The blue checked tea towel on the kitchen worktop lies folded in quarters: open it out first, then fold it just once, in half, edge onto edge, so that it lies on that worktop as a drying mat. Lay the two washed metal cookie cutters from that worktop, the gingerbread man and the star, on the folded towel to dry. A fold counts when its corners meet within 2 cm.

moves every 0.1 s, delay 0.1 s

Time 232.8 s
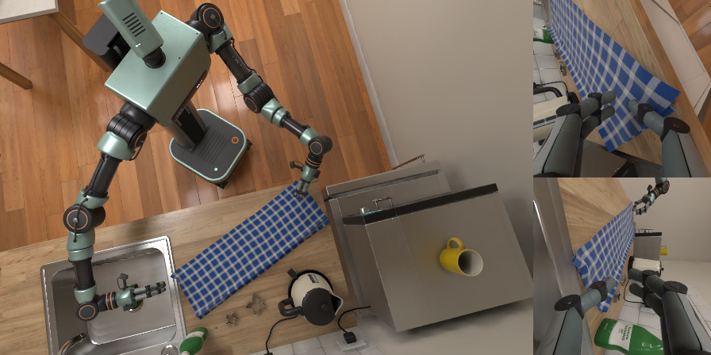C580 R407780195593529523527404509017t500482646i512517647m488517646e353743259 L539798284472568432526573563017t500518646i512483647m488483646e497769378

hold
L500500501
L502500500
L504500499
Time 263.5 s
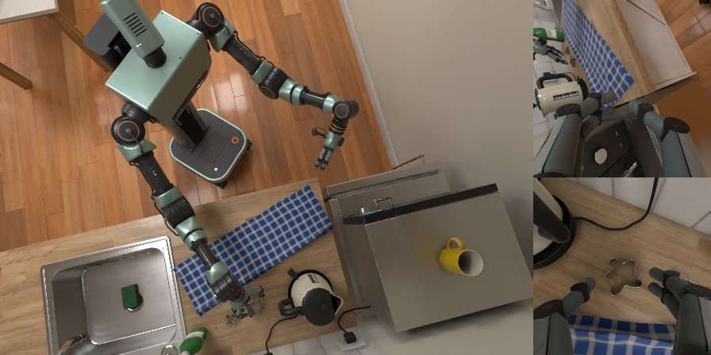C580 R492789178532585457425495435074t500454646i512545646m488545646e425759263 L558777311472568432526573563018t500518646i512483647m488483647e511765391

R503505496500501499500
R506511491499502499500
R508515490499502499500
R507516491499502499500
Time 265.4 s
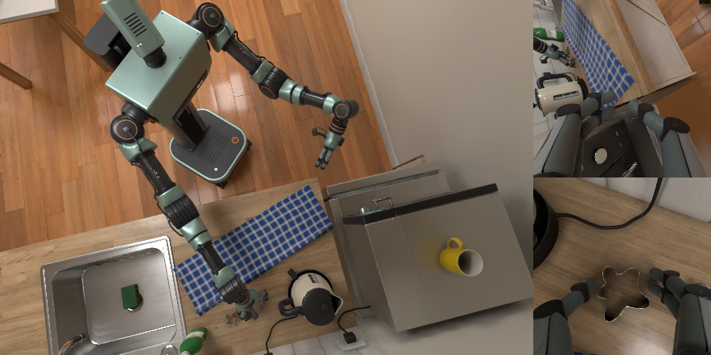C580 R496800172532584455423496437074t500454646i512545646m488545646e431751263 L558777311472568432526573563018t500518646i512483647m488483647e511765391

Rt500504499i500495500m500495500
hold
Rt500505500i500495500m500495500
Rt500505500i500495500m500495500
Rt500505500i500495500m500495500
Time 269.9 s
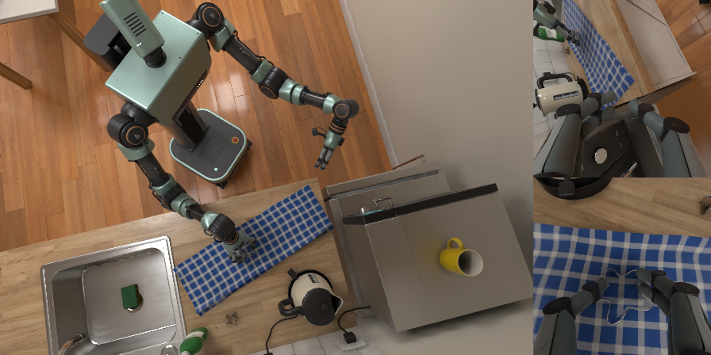C580 R486796223532584455422496437040t500472645i512528647m488530647e409790281 L558777311472568432526573563018t500518646i512483647m488483647e511765391

R500499500
hold
hold
R499502501
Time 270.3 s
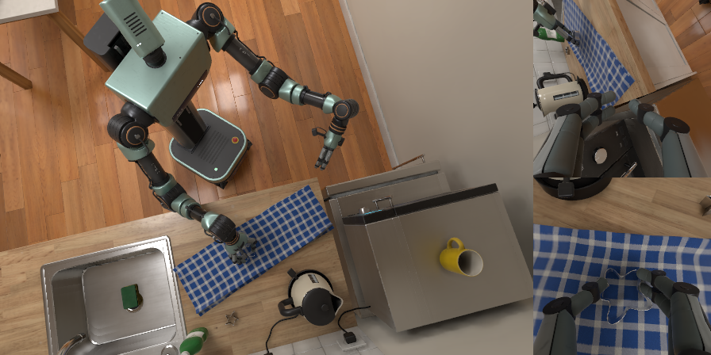C580 R486796223532584455423496437040t500472645i512528647m488530647e409790281 L558777311472568432526573563018t500518646i512483647m488483647e511765391

R499505501
R499506501
R499504501
R499502501
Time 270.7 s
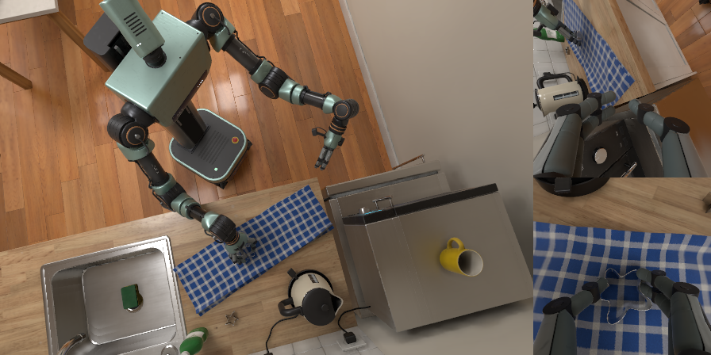C580 R486798223532584455422496437040t500472645i512528647m488530647e408791282 L558777311472568432526573563018t500518646i512483647m488483647e511765391

R499501501
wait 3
R500499501t500505499i500496499m500495499
Rt500501500i500499500m500499500
Rt500498500i500502500m500502500
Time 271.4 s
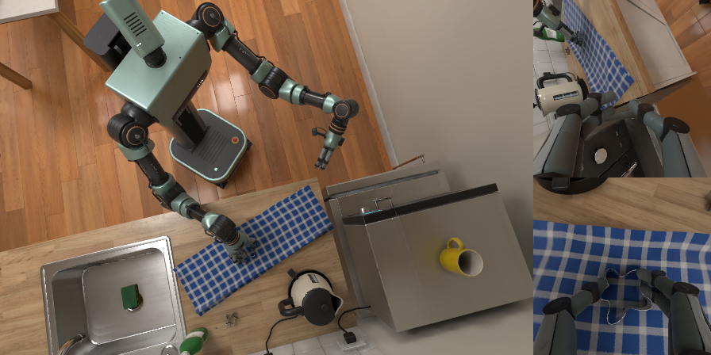C580 R486799223532584455422496437041t500471645i512528647m488530647e408791282 L558777311472568432526573563018t500518646i512483647m488483647e511765391

Rt500497500i500503500m500503500
R499497501t500496500i500505500m500504500
R499495501t500492500i500509500m500507500
R499488501t500489500i500512500m500509500
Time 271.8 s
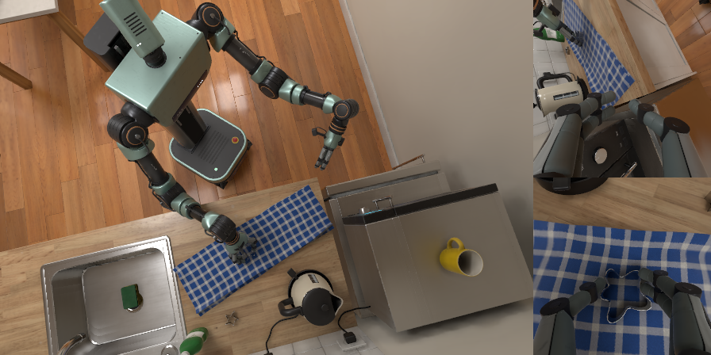C580 R486799223532584455423496437048t500467645i512532647m488534647e408791282 L558777311472568432526573563018t500518646i512483647m488483647e511765391

R499480499
R497473492t500494500
R493471483500501500500
R490478473
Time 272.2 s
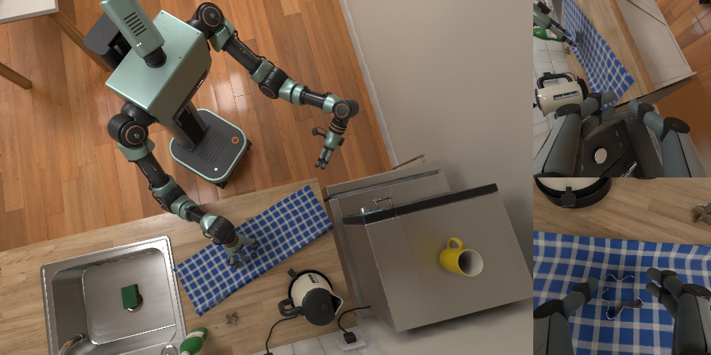C580 R485790220532584455422496437067t500457645i512542647m488542647e410788279 L558777311472568432526573562018t500518646i512483647m488483647e511765391

R488488465501502500500
R487496462501503500500
R487498461500503501500
R486499461500502501500
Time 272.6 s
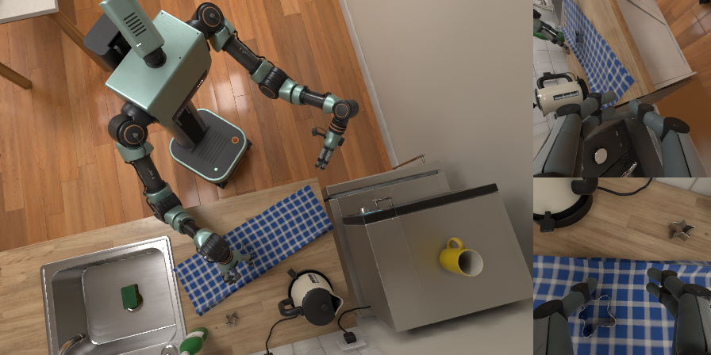C580 R481786205530584455420496440068t500457645i512542647m488542647e407780270 L558777311472568432526573563018t500518646i512483647m488483647e511765391

R486499461500502500500
R487499461500503500500
R487499462501503501500
R487499461
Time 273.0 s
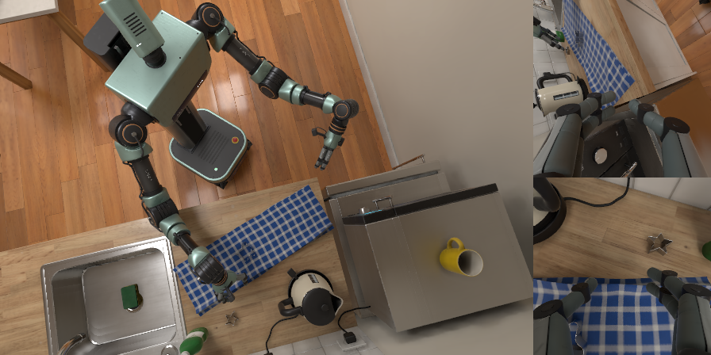C580 R475787188527585455418496442068t500457645i512542647m488542647e407773264 L558777311472568432526573563018t500518646i512483647m488483647e511765391

R487499461500502500500
R488501463500503500500
R489502466500503501500
R492503473500503501500
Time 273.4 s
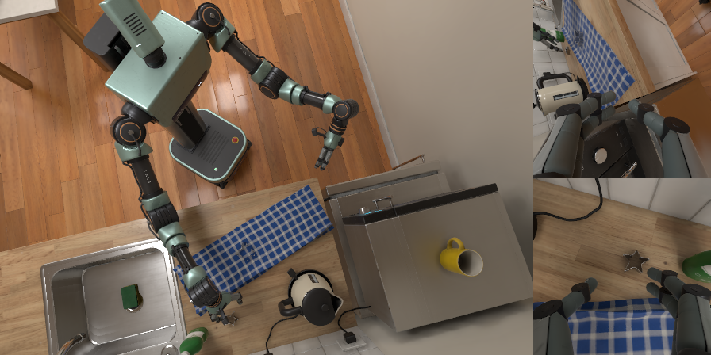C580 R470787172525586456416496445068t500457645i512542647m488542647e410763259 L558777311472568432526573563018t500518646i512483647m488483647e511765391

R495503480
R498501491
R499499499499501500500
R499498502
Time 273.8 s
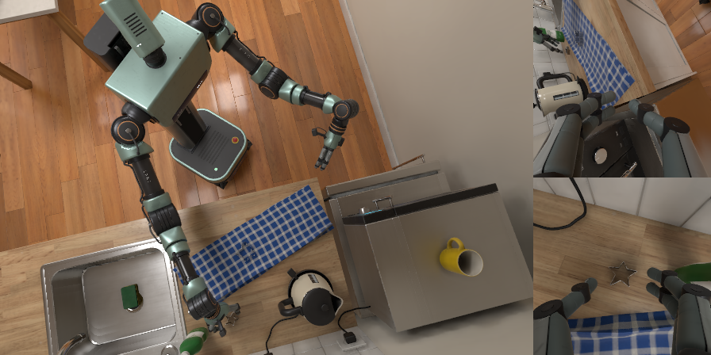C580 R469789164524587456415496447068t500457645i512542647m488542647e415755257 L558777311472568432526573563018t500518646i512483647m488483647e511765391

R499498502
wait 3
R500497503
hold
hold
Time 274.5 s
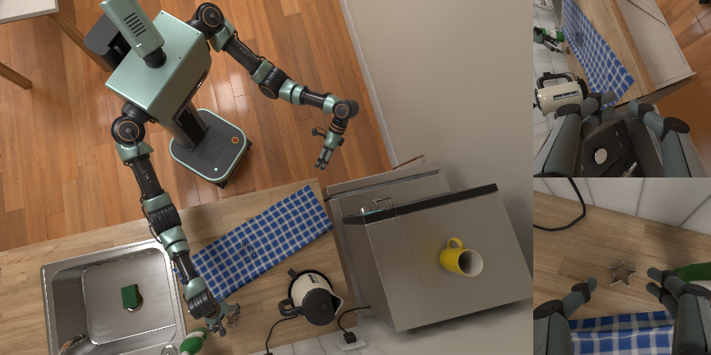C580 R469789164523586455415496448068t500457645i512542647m488542647e415756257 L558777311472568432526573563018t500518646i512483647m488483647e511765391

R499499502
hold
R500502501
R501508497501500501500
R503513495
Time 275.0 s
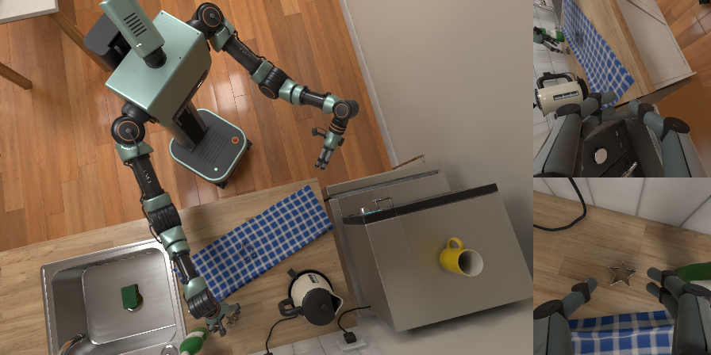C580 R469789164523586455415496448068t500457645i512542647m488542647e415756257 L558777311472568432526573563018t500518646i512483647m488483647e511765391

R504516496501499501500
R502517497
R500514499
R499511501
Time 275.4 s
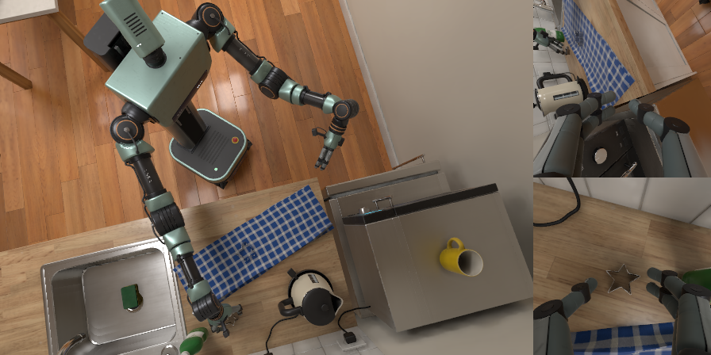C580 R470796161522588457416496447068t500457645i512542647m488542647e420750257 L558777311472568432526573563018t500518646i512483647m488483647e511765391

R499508502
R499504503
hold
R499500503
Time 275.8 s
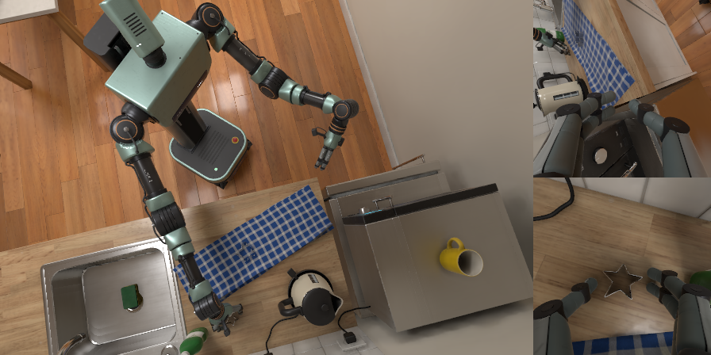C580 R470800161522587457416495447069t500457645i512542647m488542647e420749257 L558777311472568432526573563018t500518646i512483647m488483647e511765391

hold
hold
hold
R499499503t500505500i500495500m500495500
R499498503
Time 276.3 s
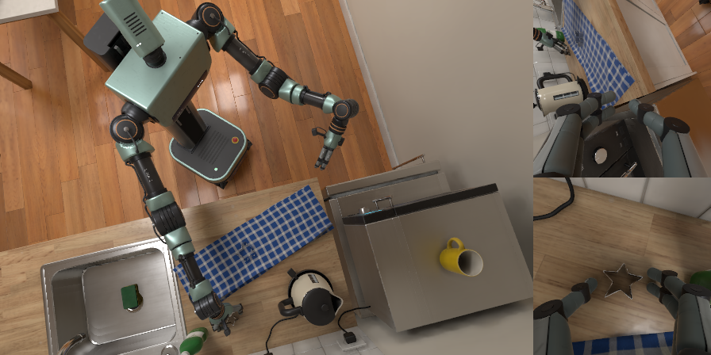C580 R470801161522587457416495447068t500457645i512542647m488542647e420749257 L558777311472568432526573563018t500518646i512483647m488483647e511765391

R499498502t500505500i500495500
Rt500505500i500495500m500495500
Rt500505500i500495500m500495500
Rt500505500i500495500m500495500
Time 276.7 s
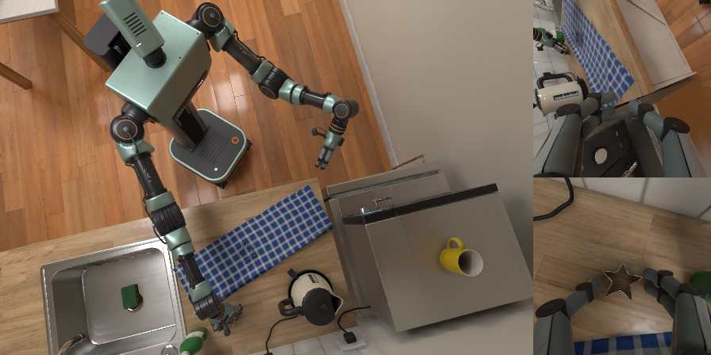C580 R470800161522587457416495447057t500463645i512536647m488538647e420749257 L558777311472568432526573563018t500518646i512483647m488483647e511765391

Rt500505500i500495500m500495500
Rt500504500i500495500m500495500
Rt500505500i500495500m500495500
Rt500504500i500495500m500495500
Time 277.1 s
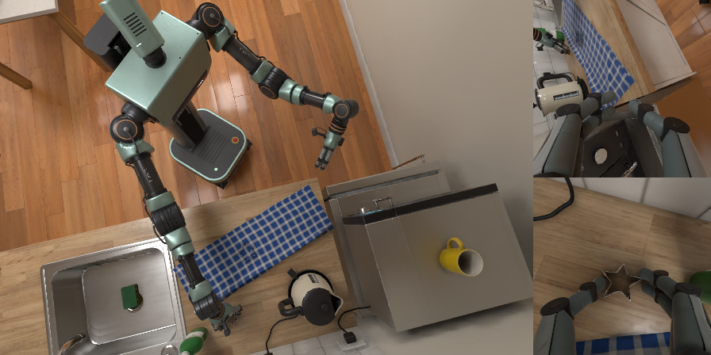C580 R470800161522587457416495447047t500469645i512530647m488534647e421749257 L558777311472568432526573563018t500518646i512483647m488483647e511765391

Rt500504500i500495500m500495500
Rt500504500i500495500m500495500
Rt500504500i500495500m500495500
Rt500504500i500495500m500495500
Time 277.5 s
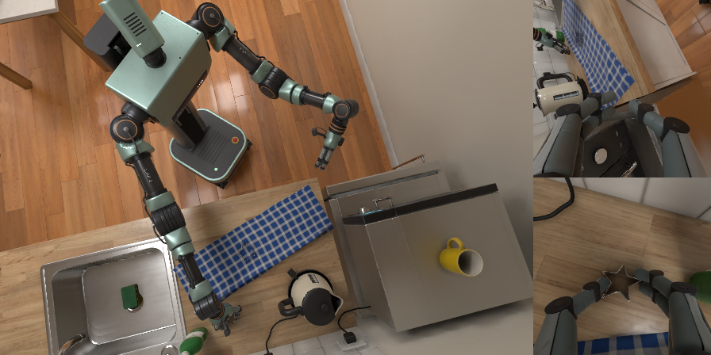C580 R470800161522587457416495447037t500474645i512525647m488531647e421749257 L558777311472568432526573563018t500518646i512483647m488483647e511765391

Rt500504500i500495500m500495500
Rt500504500i500495500m500495500
Rt500499500i500495500m500494500
Rt500499500i500494500m500499500
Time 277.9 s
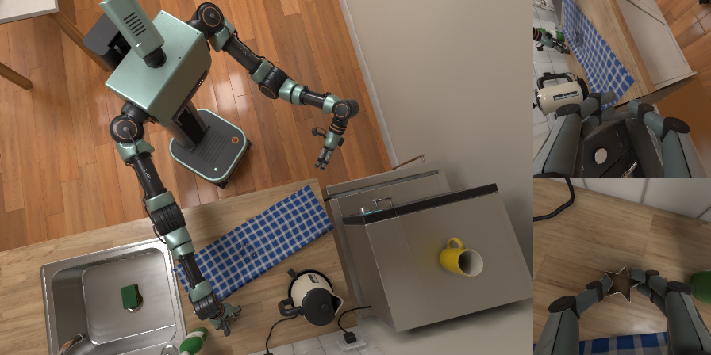C580 R470800161522587457416495447031t500477646i512520647m488528647e421749257 L558777311472568432526573563018t500518646i512483647m488483647e511765391

Ri500494500
Ri500493500
Ri500493499
R499499503i500492499
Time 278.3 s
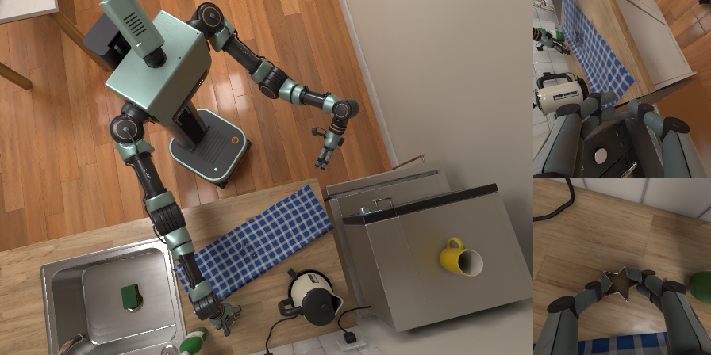C580 R470800161522587457416495447030t500475646i512516648m488528647e421749257 L558777311472568432526573563018t500518646i512483647m488483647e511765391

R499498503i500492499
Rt500505499i500495498m500496499
R499497502t500510497i500493496m500493498
Rt500514496i500491496m500491498
